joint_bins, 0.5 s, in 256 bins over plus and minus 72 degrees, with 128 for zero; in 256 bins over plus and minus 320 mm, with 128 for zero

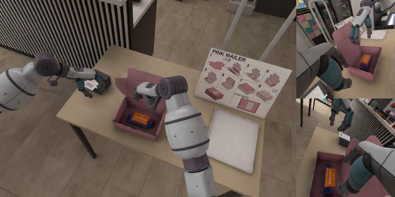R joints 70 25 -42 89 70 -81 -23, 758 -27 199, -1 1 -100, 39 92 0, 74, tips 22 10 153, 30 104 154, 6 106 154. L joints 57 49 -32 101 82 -66 -5, 713 218 209, -5 -30 -95, -77 62 -15, 37, tips 21 -30 153, 30 -87 154, 6 -87 155. Torso joints 528. Base. Camera 290 -219 993, 52 20 -83, 40 -92 3

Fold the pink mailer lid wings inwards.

134 130 130 137 110 120 171 123 128 131 128 128 125 128 128 125 128 123 128 134 123 131 135 150 64 128 126 127 128 129 128 128 129 128 128 128 128 128
